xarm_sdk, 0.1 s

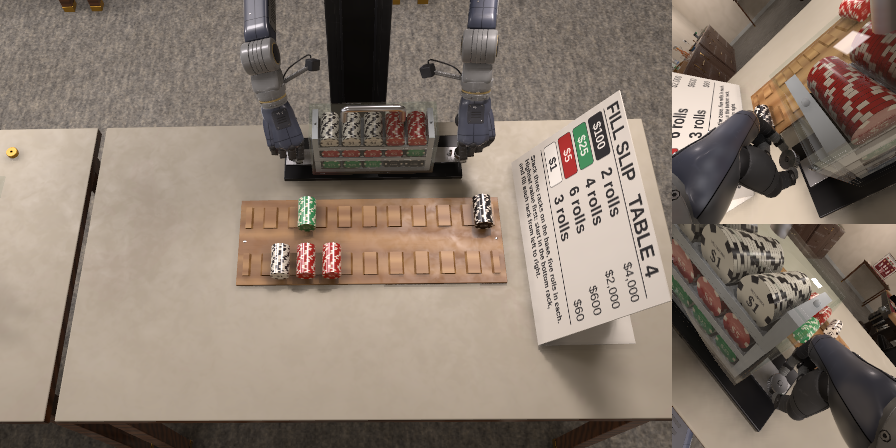R 276 -145 35, 0 0 -100, 94 35 1, 13, tips 11 27 124, 16 66 125, 7 46 63, -10 43 56, -22 42 51. L 290 225 60, 0 0 -100, -100 0 0, 13, tips 15 -27 124, 15 -66 125, 6 -45 63, -11 -43 56, -22 -41 51. Base. Camera 1061 -5 1303, -43 -3 -90, -1 100 -3
right.set_servo_cartesian([275.7, -144.9, 35.1, 179.7, -0.1, 110.7])
right.set_gripper_position(117)
right.move_thumb(11.4, 27.5, 124.3)
right.move_index(16.1, 66.0, 125.1)
right.move_middle(6.6, 45.6, 62.7)
right.move_ring(-10.2, 43.1, 55.9)
right.move_little(-21.8, 41.9, 51.1)
left.set_servo_cartesian([289.6, 224.8, 59.8, -180.0, 0.1, -90.0])
left.set_gripper_position(118)
left.move_thumb(14.9, -27.0, 123.9)
left.move_index(15.3, -66.0, 125.2)
left.move_middle(6.4, -44.7, 62.7)
left.move_ring(-10.5, -43.0, 55.8)
left.move_little(-21.9, -41.5, 51.0)
base.move(0.0, 0.0, 0.0)

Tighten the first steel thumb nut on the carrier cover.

right.set_servo_cartesian([275.9, -144.6, 35.0, 179.6, 0.0, 110.8])
right.set_gripper_position(0)
right.move_thumb(18.2, 38.8, 121.8)
right.move_index(16.5, 56.4, 122.5)
right.move_middle(6.6, 44.8, 63.4)
right.move_ring(-10.6, 42.8, 55.4)
right.move_little(-21.4, 41.9, 51.0)
left.set_servo_cartesian([289.7, 224.7, 60.0, -180.0, 0.1, -90.0])
left.set_gripper_position(0)
left.move_thumb(16.4, -40.0, 120.8)
left.move_index(17.5, -53.1, 121.6)
left.move_middle(6.4, -44.7, 62.6)
left.move_ring(-10.8, -43.4, 55.5)
left.move_little(-21.3, -40.8, 51.1)
base.move(-0.2, 0.0, 0.0)
